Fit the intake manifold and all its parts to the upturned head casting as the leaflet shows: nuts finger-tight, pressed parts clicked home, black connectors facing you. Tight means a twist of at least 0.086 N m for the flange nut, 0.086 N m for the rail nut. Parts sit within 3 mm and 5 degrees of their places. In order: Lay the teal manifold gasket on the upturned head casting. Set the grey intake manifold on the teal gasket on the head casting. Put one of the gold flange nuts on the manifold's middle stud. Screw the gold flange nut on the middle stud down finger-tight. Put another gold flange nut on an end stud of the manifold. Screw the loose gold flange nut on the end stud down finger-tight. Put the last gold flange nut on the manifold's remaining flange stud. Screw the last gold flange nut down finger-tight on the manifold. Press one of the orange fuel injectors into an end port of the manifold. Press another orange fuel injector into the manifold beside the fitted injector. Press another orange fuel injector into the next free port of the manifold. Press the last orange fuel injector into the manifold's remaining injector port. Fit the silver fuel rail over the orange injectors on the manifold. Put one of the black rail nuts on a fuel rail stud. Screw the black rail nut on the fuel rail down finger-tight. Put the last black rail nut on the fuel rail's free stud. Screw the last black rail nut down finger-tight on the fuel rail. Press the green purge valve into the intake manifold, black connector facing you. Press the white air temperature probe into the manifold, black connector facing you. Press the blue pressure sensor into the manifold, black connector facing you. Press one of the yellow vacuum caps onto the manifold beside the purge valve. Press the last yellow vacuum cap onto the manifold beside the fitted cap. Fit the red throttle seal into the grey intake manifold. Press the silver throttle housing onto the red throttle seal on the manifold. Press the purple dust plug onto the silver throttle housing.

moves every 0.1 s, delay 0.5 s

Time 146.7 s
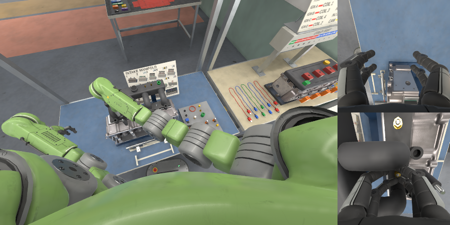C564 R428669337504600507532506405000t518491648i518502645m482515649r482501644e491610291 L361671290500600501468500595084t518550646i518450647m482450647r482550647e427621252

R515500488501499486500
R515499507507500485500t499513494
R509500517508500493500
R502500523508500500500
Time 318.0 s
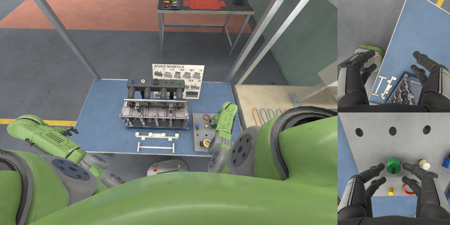C564 R593727337500600500400500504039t518473647i518528647m482527647r482473647e558639273 L360675289500600500468500595084t518550646i518450647m482450647r482550647e426627251

Rt500526485i500461477m500471481r500529481
Rt500527485
Rt500530485i500460478m500477487r500523487
Rt500524490i500466484m500485493r500515493
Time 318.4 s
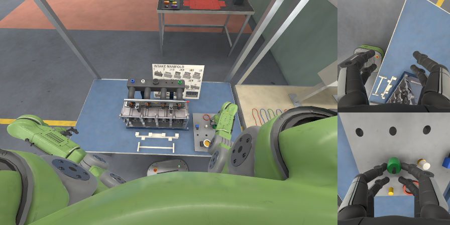C564 R593727337500600500400500504026t518480648i518522648m482517647r482483647e558639273 L360675289500600500468500595084t518550646i518450647m482450647r482550647e426627251

Rt500517494i500475490m500493498r500507498
Rt500514495i500479492m500496499r500504499
Rt500515495
R500498499
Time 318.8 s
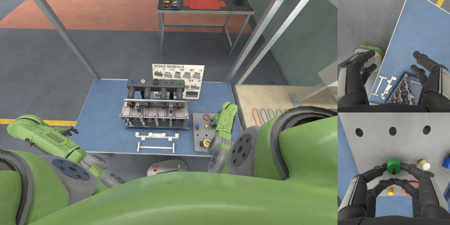C564 R592727337500600500400500504023t518481646i518520646m482505640r482495640e558639273 L360675289500600500468500595084t518550646i518450647m482450647r482550647e426627251

R500493499
R500487500
R496476502
R491465506t500517493i500477491m500493497r500507497
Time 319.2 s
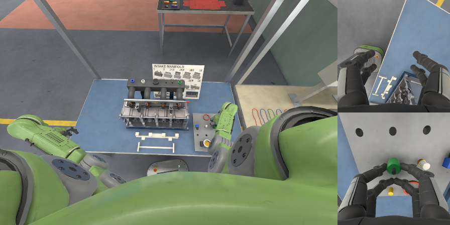C564 R593727337500600500400500504024t518481647i518521647m482506642r482494642e558639273 L360675289500600500468500595084t518550646i518450647m482450647r482550647e426627251

R481457512t500520492i500473489m500489495r500511495
R472454519t500523490i500469486m500486492r500514492
R464452524t500525488i500466483m500483490r500517490
R460452527t500528487i500462481m500480488r500520488
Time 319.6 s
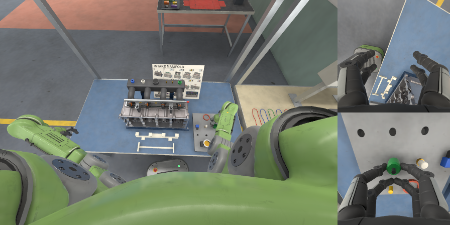C564 R592725337500600500400500504024t519480647i518521647m482506642r482494642e557638272 L360675289500600500468500595084t518550646i518450647m482450647r482550647e426627251

R458451528t500530485i500459477m500477486r500523486
R457452528
R458451528t500529485
R458451528
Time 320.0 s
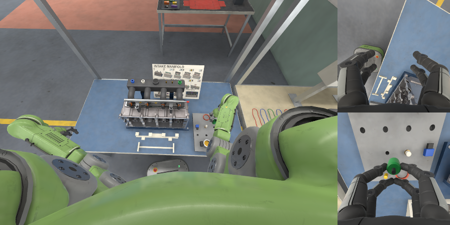C564 R585708342501600501400501504024t519481647i518521647m482506642r482494642e555637271 L360675289500600500468500595084t518550646i518450647m482450647r482550647e426627251

R458451528
R458451528t500527487i500462480m500480488r500520488
R458451528t500524489i500465483m500484491r500516491
R458452528t500517493i500474489m500492496r500508496
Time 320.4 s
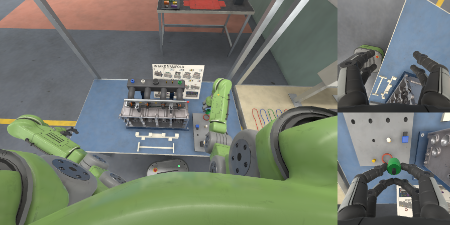C564 R568688353501600501400501504023t519482647i518521647m482505641r482495641e552632278 L360675289500600500468500595084t518550646i518450647m482450647r482550647e426627251

R458453528t500514495i500479492m500496499r500504499
R458455528
R458465527
R460475526t500517493i500477491m500493496r500507496
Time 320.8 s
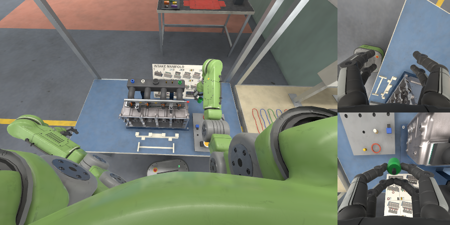C564 R550668365501600500400501504023t519482646i518521647m482505641r482495641e548623290 L360675289500600500468500595084t518550646i518450647m482450647r482550647e426627251

R469486520t500520492i500473489m500489494r500511494
R480494513t500522490i500469486m500486492r500514492
R491499505t500525488i500466483m500483490r500517490
R497499501t500527487i500462480m500480488r500520488
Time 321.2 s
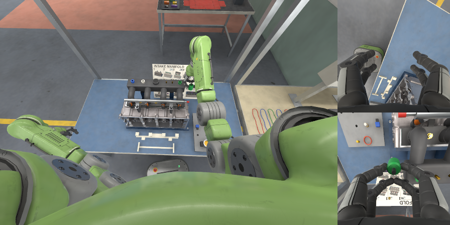C564 R532649377501600500400501504024t519481647i518521647m482506642r482494642e541609304 L361675289500600500468500595084t518550646i518450647m482450647r482550647e426627251

Rt499526488i500464482m500482490r500518490
Rt499519492i500472488m500490495r500510495
R502500499500500501500t500514494i501479492m500496498r500504498
hold
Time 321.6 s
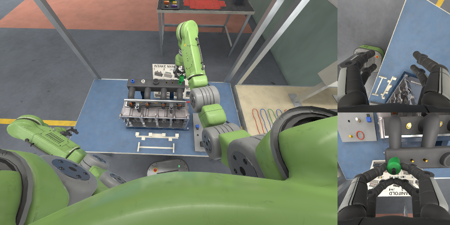C564 R519642386501600499400501504024t519481647i518521647m482506642r482494642e534601314 L361675289500600500468500595084t518550646i518450647m482450647r482550647e426627250

hold
Rm500495498r500505498
hold
hold
